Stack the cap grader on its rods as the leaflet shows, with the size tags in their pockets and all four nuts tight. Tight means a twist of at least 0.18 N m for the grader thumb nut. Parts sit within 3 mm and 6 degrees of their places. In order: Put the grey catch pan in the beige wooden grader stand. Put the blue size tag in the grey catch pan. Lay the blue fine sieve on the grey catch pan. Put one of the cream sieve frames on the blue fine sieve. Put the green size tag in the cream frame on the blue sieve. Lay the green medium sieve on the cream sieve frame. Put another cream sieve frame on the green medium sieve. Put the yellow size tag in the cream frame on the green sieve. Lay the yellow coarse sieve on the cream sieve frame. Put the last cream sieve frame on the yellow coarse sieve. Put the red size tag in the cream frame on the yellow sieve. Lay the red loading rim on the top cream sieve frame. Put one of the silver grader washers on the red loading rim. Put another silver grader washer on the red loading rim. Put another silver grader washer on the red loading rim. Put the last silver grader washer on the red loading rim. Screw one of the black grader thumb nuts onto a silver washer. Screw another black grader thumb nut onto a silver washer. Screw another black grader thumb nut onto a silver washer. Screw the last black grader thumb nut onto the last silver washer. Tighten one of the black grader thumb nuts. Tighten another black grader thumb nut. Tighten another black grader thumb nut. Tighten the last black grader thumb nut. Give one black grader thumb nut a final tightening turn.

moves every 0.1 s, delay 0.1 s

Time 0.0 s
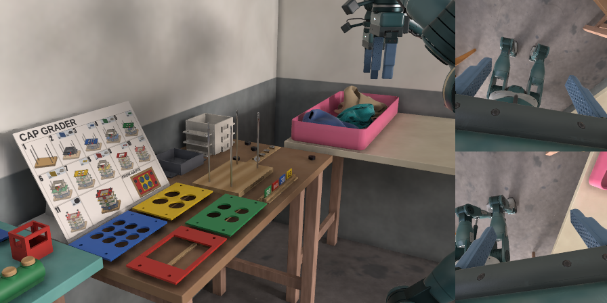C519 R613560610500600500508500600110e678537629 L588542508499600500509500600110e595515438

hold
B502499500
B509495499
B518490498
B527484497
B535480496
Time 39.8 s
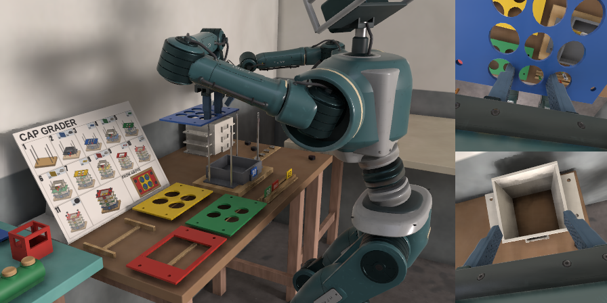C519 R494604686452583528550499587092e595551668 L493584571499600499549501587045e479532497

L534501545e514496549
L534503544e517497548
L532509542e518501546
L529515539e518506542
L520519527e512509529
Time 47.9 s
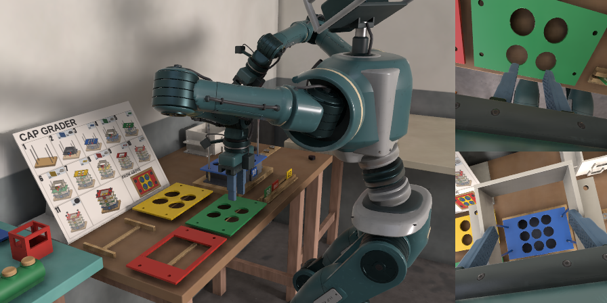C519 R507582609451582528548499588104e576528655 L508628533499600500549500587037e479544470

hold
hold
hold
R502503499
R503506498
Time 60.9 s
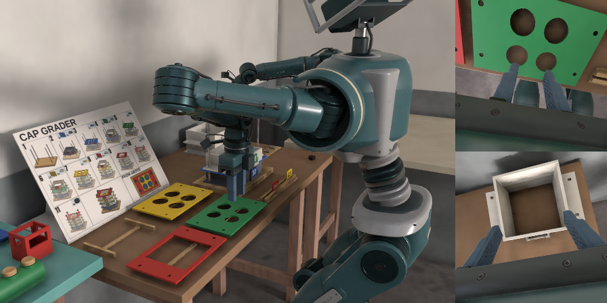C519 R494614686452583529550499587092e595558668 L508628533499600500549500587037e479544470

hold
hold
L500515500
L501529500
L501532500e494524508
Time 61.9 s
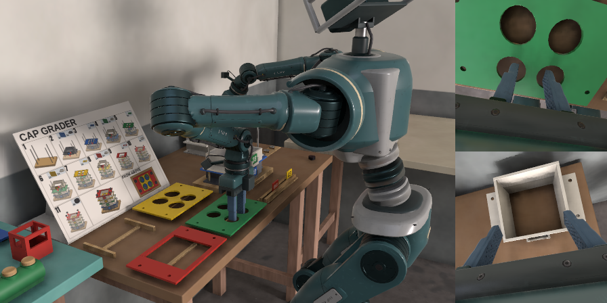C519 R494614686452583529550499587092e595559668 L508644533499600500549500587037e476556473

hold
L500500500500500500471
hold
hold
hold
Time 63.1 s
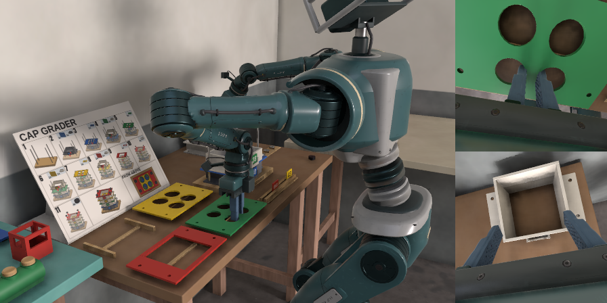C519 R494614686452583529550499587092e595559668 L508642533499600500548500587015e476555473

L500455506
L500450507
L500449507e508470497
L500448507
L501448508
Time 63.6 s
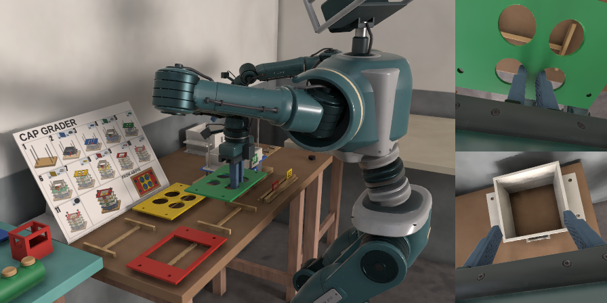C519 R494614686452583529550499587092e595559668 L508619536499600500548500587015e479542470

R500500500 L501448508
L502449510e509475504
L507457521e506473519
L512468532e502476535
L515483542e500480549
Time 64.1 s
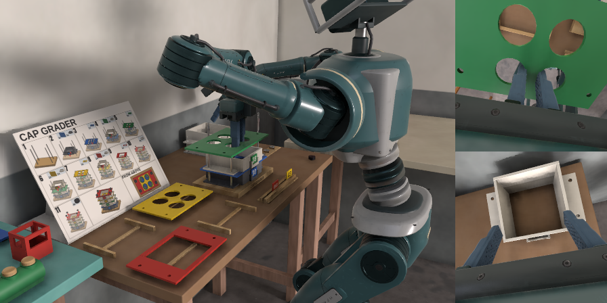C519 R494614686452583529550499587092e595559668 L509593542499600500548500587015e483529472

L517494548e501485556
L516499551e503490557
L512500552e506495554
L505500552e507500549
L499501552e508504546
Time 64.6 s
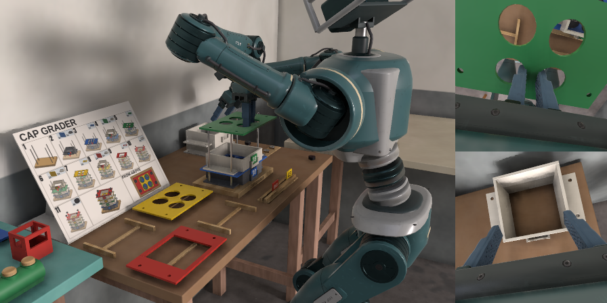C519 R494614686452583529550499587092e595558668 L517588566500600499548501587015e485521500

L494501553e510506544
L491502553e511508542
L490502552e513509541
L491503548
L493508534
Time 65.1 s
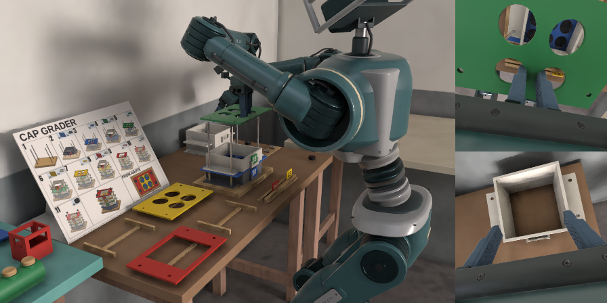C519 R494614686452583529550499587092e595558668 L515589596500600499549501587015e492526527

L495512519
L496510507
L498504502
hold
hold
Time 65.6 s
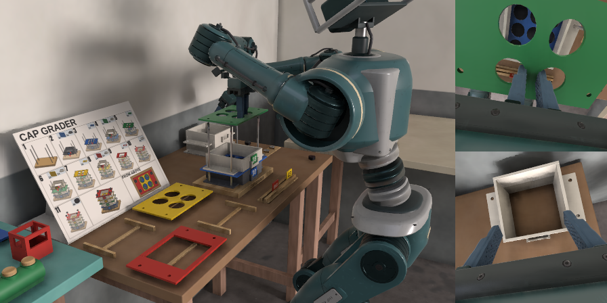C519 R494614686452583529550499587092e595559668 L513592603500600500549500587015e493529531

L500503500
L500506500
L500508499
L500507499
L500504500
hold
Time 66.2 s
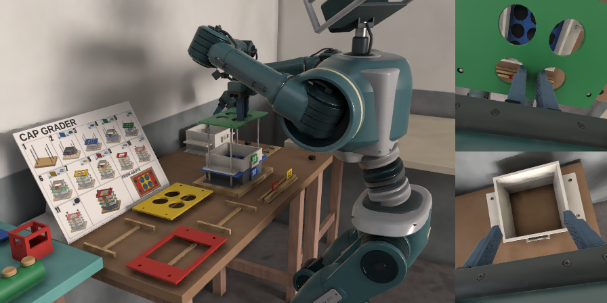C519 R494614686452583529550499587092e595559668 L513595603499600500548500587015e492530531

hold
hold
L500515500
L500532499
L500543499
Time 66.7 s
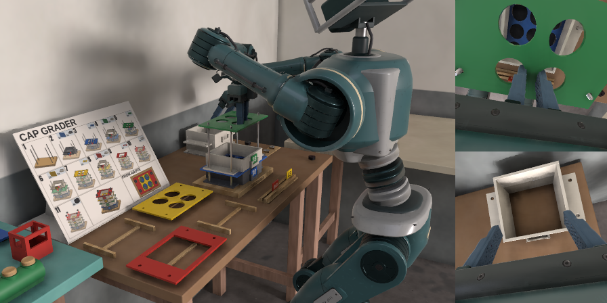C519 R494614686452583529550499587092e595559668 L513602603499600500548501587015e491533532

L500544500
L501539500e499516507
L501532500
L500522500
L499514499
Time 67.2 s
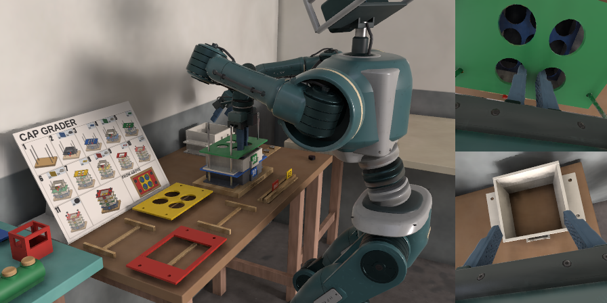C519 R494614686452583529550499587092e595559668 L513621603500600500548500587015e490542536

L500506500
L500502500
hold
hold
L500502500500500500517
hold
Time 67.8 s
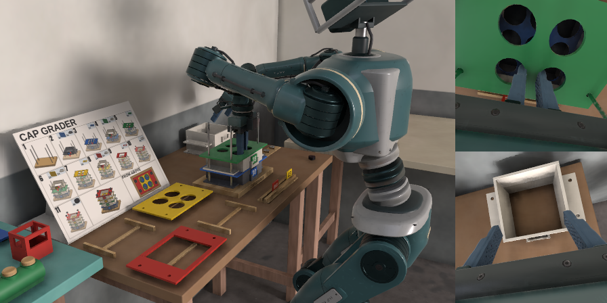C519 R494614686452583529550499587092e595559668 L513622603499600500548500587015e490542536

hold
L500499500
hold
hold
hold
R493512504 L501487499
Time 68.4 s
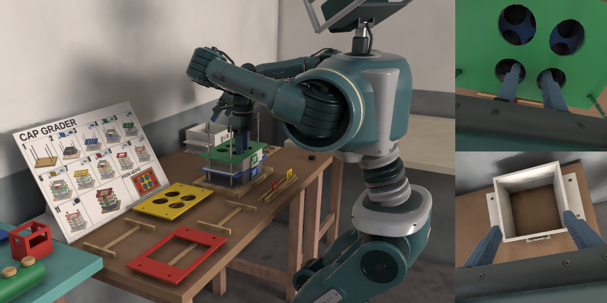C519 R494614686452583529550499587092e595559668 L513622603499600500549500587032e490543536

R486523509 L502474495500500500513
R483529511e478507496 L506470481
R484526510e479508495 L511473466
R488520508 L514475458
R492516505 L514477456e493474467
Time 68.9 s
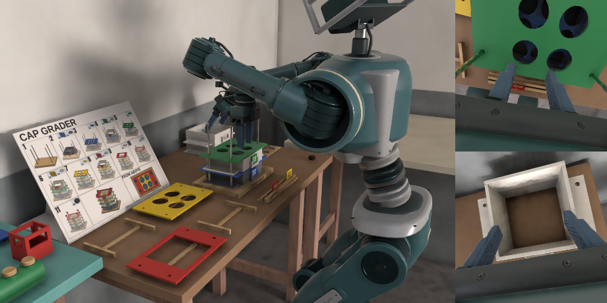C519 R488624690452583528549499587092e587562666 L516611596499600500548500587045e488535529

R492513505 L511480454
R493513504500501500516 L505482451
R495508502 L496487451
L487492451
L480497452
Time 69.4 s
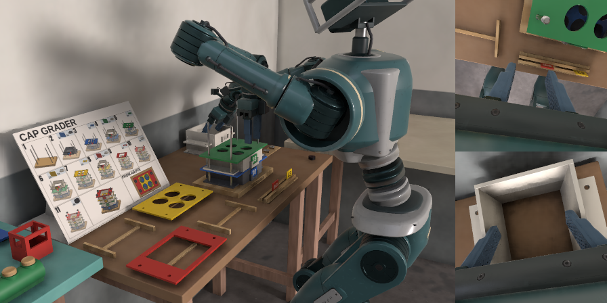C519 R484631692452583528550499586099e582565664 L520601572499600501548500587045e484525508

L475502454e494505444
L472506457e497508446
L471509459e499513447
L470513461e501518450
L470516465e504519456
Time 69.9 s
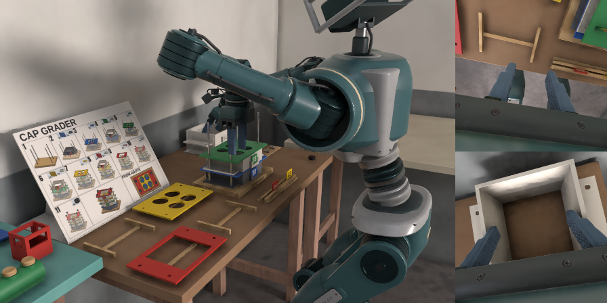C519 R484631692452583528550500586099e582565664 L507602548500600501549500587045e481529479

L475514473
L482510482
L491505491
hold
hold
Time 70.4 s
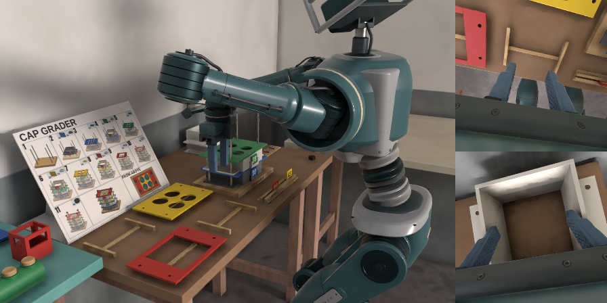C519 R484631692452583528550500586099e582565665 L496608536500600500549500587045e483537463

hold
hold
L499500500
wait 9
R500501500500500500493
hold
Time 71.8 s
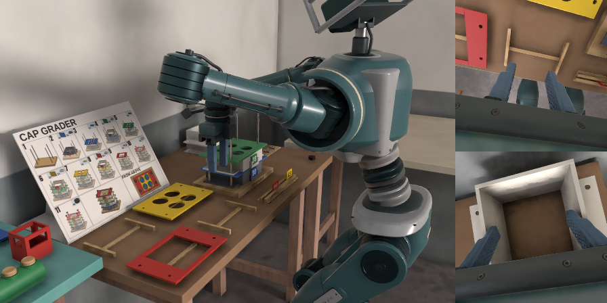C519 R484631692452583528550500586099e582565665 L496608536499600500548500587045e483537463

hold
hold
hold
R503495499
R508487496
R512479493
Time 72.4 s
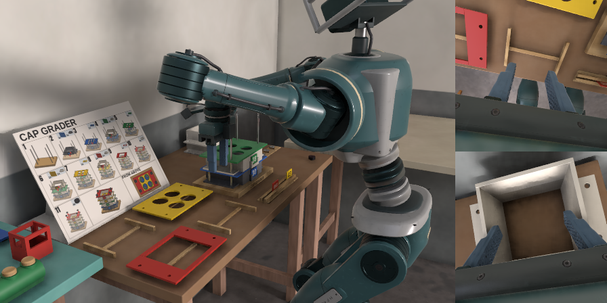C519 R485630691452583528550500586092e582565665 L496608536500600500549500587045e483537463

R514477492
R513477492
R513477492
R512478492
R511481494
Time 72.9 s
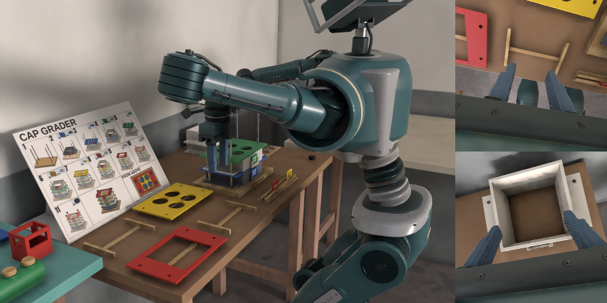C519 R492618687452583529550499586092e591560667 L496608536500600500549500587045e483537463

R507488496
hold
hold
R500501500
hold
hold
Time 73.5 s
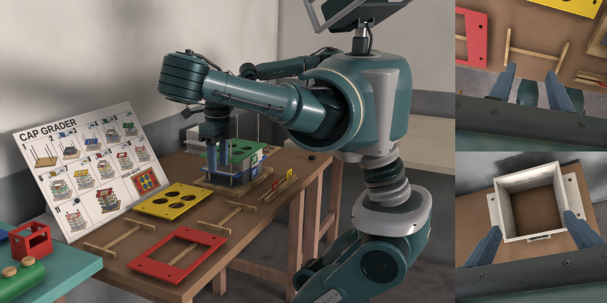C519 R494613686452583528550500586092e595558668 L496608536499600500549500587045e483537463

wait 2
R494512504
R487524509
R483531511500499500500
R484528510
R487521508
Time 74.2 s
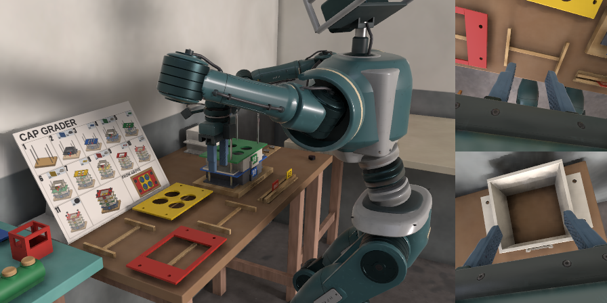C519 R489623689452583528550500587092e588562666 L496608536499600500549500587045e483537463

R490515506
R492513505
R493512504501500500516
R495508502
hold
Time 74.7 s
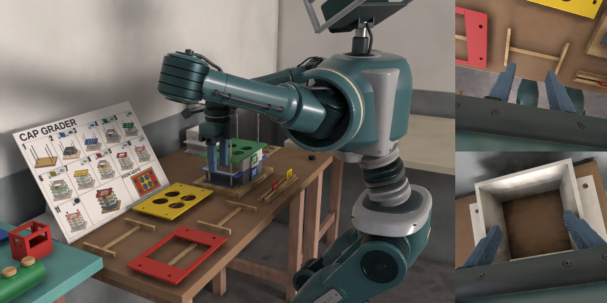C519 R485631692451583528549499587095e583566665 L496608536499600500549500587045e483537463

hold
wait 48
R501490499
R502477495
R505465483
R509462470
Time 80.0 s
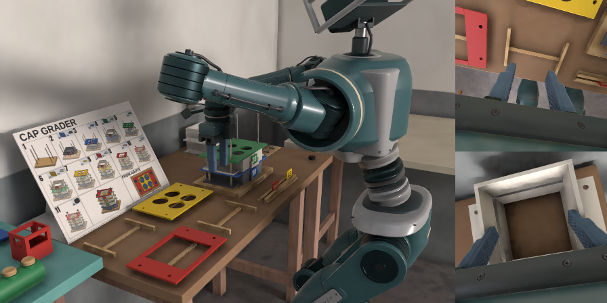C519 R484626691451583529549499587103e583564665 L496608536500600500549500587045e483537463

R510460463
R510459462
R511459462
R511459461e507480500
R510459460e505479499
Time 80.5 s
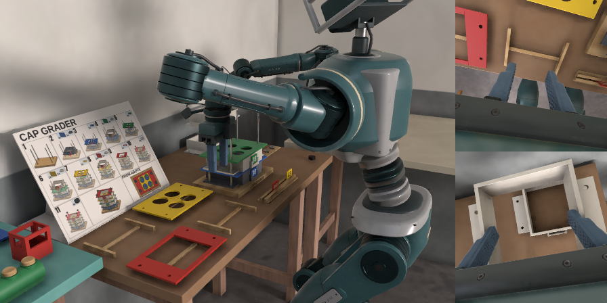C519 R489606674451582529549499587103e590555667 L496608536500600500549500587045e483537463

R510459460499499500500
R510460459
R512463458
R512472453
R513482448
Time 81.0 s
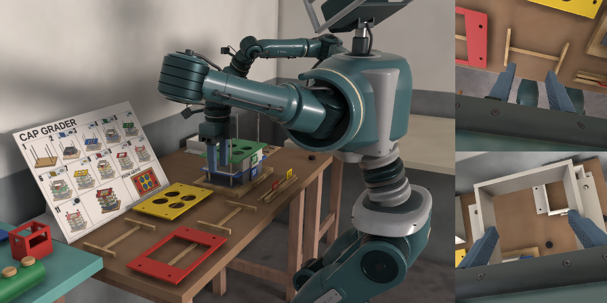C519 R496584650451582528549500587103e590544665 L496608536500600500549500587045e483537463

R514492445
R515497445500499499500
R515500444e478485489
R515501445
R515500448
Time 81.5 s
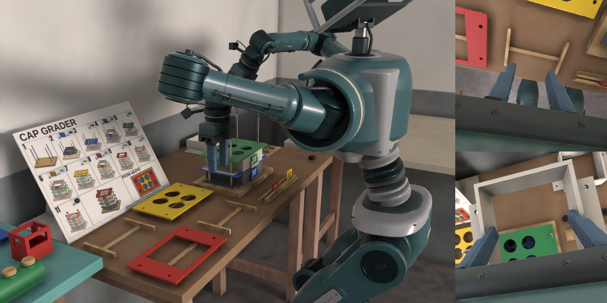C519 R503581625451583528548499588103e583539662 L496608536499600500549500587045e483537463

R513502453
R507508471
R503515489
R500513500
hold
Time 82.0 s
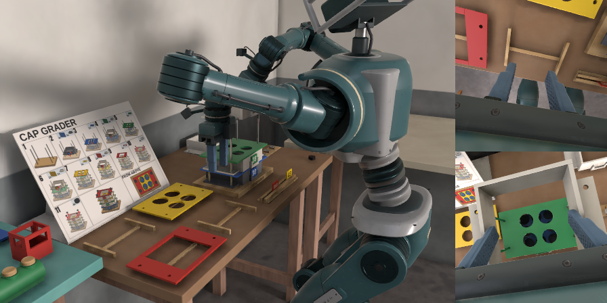C519 R508584606451583528548499588103e572535656 L496608536499600500549500587045e483537463

hold
hold
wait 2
R500499501
hold
hold
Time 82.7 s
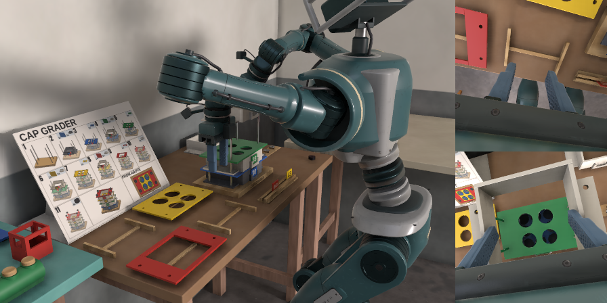C519 R508585607451583528548499588103e572536656 L496608536499600500549500587045e483537463

hold
R501503499500500501500
R502506498
R502508499501500501500
R500507500
R500504500
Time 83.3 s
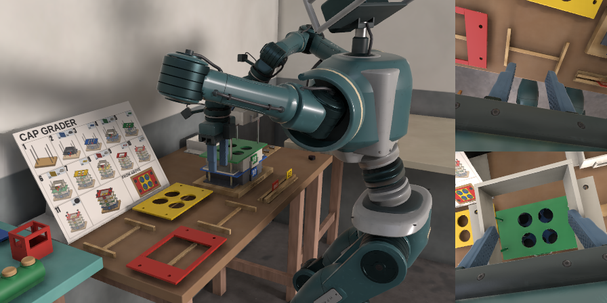C519 R508588606450582528548499588103e571537656 L496608536499600500549500587045e483537463

hold
hold
hold
R500515500
R499530500
R499541500
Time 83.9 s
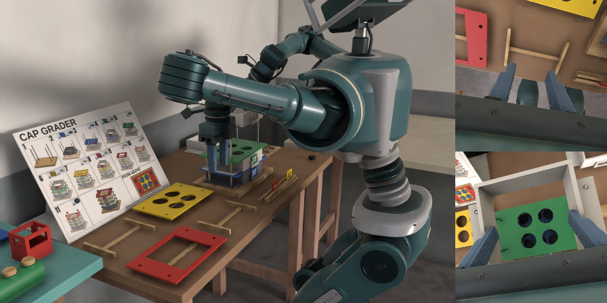C519 R508590606450582528548499588104e571538656 L496608536499600500549500587045e483537463

R499542500
R500538501e493517500
R500530500
R500521500
R500514500500500500500
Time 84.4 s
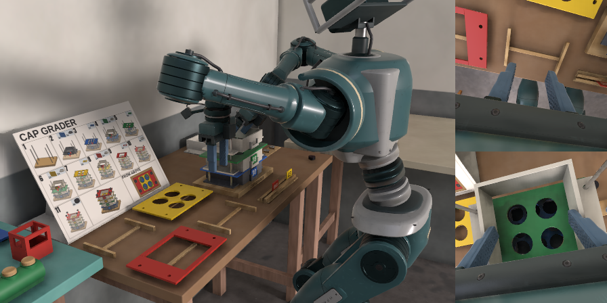C519 R508611606450582528548499588103e566549656 L496608536499600500549500587045e483537463

R500506500
hold
hold
R501501500500500500490
hold
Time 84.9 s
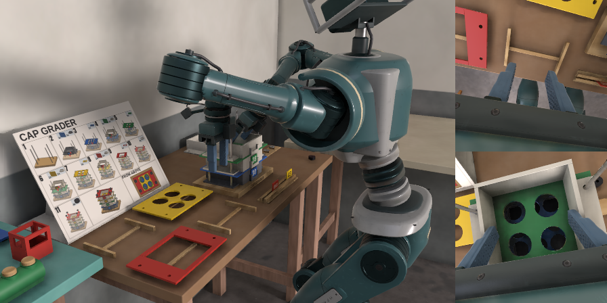C519 R508614606450582528548499588103e566550656 L496608536499600500549500587045e483537463

hold
hold
hold
hold
R507487495
R513473491500500500503 L502501502
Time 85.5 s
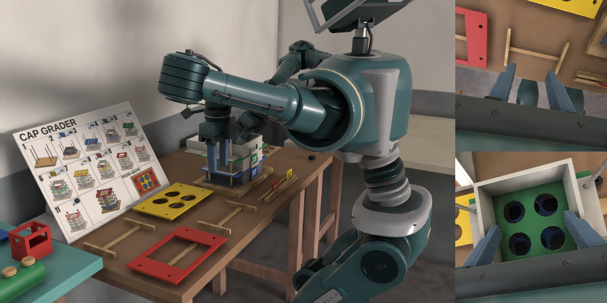C519 R508614606450582528548499588093e566550657 L496608536499600500549500587045e483537463

R513460492 L510504511
R508454498500500500496 L519508522
R501455512 L527511533
R495463527 L532513538e491493560
R490478542 L534514540e495495564
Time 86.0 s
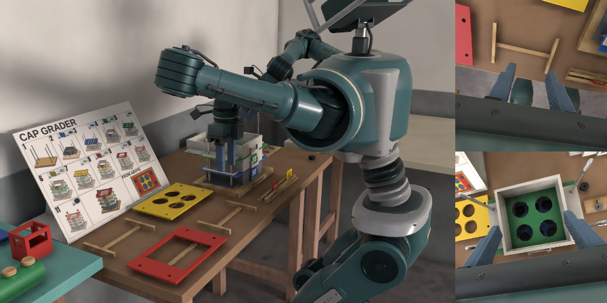C519 R513592607450582528548499588092e575539659 L504612546499600500548501587045e479534482

R488491551500501500500 L535514540e500499564
R487501555 L534515540
R488504555 L534515540
R488508554500501500500 L534514540
R488512553 L534513540
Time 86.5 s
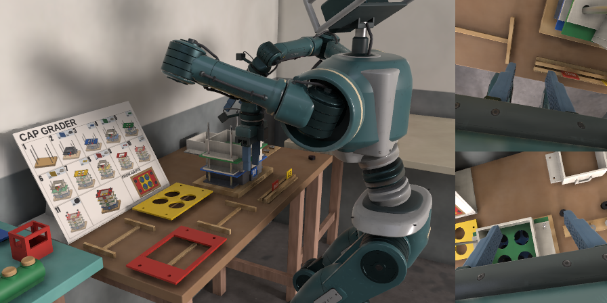C519 R507589631451582528548499588092e590544665 L521619565499600499548501587045e480536509

R489518552 L534514540e521509553
R489523549 L534515540
R489528546 L534515540
R489533544e504512502 L534514540
R490535543500501500500e499512501 L534514540
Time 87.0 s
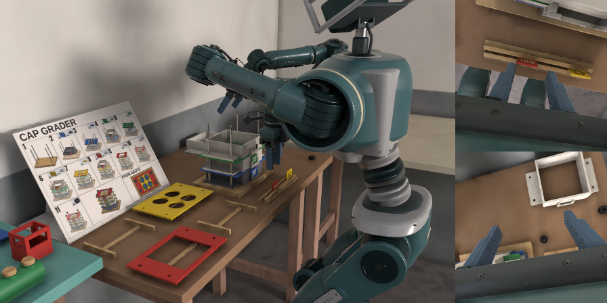C519 R501599657451583528549499587092e597551668 L539626586499600499548501587045e491542536

R491535542e498513501 L532513538
R490536541e494513500 L526511531
R490535540 L517508522
R492529532 L508504511
R494520523 L502501504
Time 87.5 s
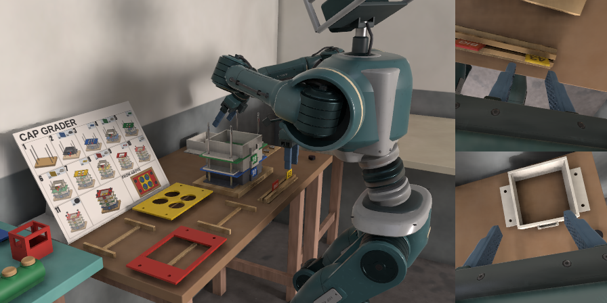C519 R496618679452583528550499587092e596558668 L553633603499600499548501587045e505550553

R496510511
hold
hold
R500500499
hold
hold
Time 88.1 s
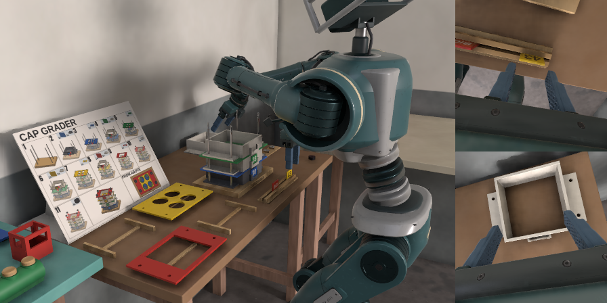C519 R494623686451583529550499587092e594560668 L554633604499600500549500587045e506550554

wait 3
L500507500e498511500
L499515500e497520500
L499517500e497523500
L499514500e498518500
R500500499 L500508500
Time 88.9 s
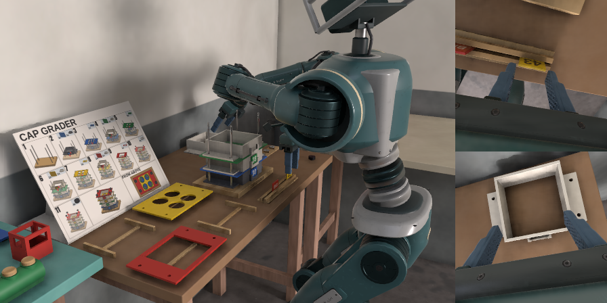C519 R494624686451583529550499587092e594560668 L554638604500600500549501587045e505557553

hold
L500500500
L500499500500500500491
hold
L500500500
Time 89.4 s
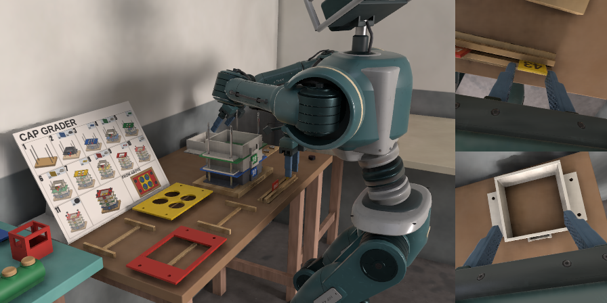C519 R494624685451583529550499587092e593560668 L554640604500600500549500587040e505559553

hold
hold
L500500500500500500494
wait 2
L497488499500500501500
L491474497
L480465493498500503500
L471461488497500505500
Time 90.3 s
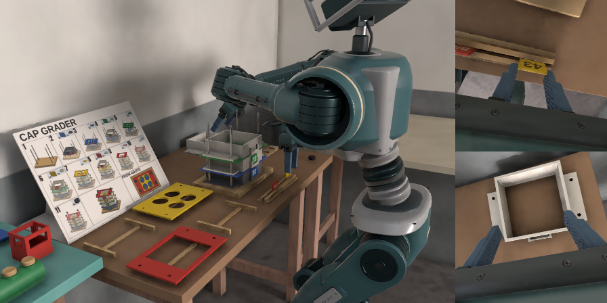C519 R494624685451583529550499587092e593560668 L552635604499600500548501587039e503556552

L466459486497500506500
L465459486497500505500
L465460487497500505500
L466463489497499506500
L471474495497499506500
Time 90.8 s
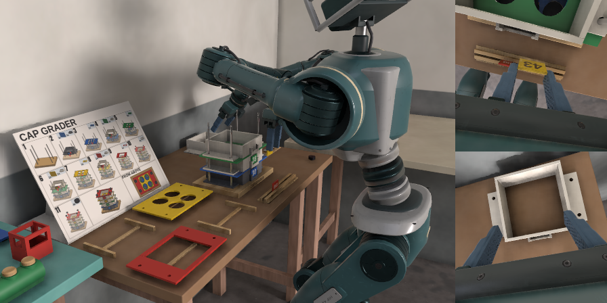C519 R494624685451583529550499587092e593560668 L535614597490599496548509587039e495542542

L477486501498500504500
L486496503499500503500
hold
L500500500
hold
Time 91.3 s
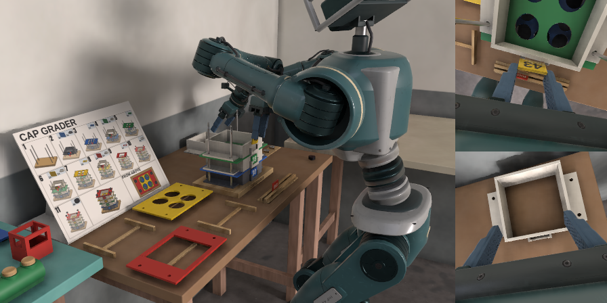C519 R494624685451583529550499587092e593560668 L525606596483598493546514587039e494537539

L500500500
L498501502
L496502503
L497504502
L499505501
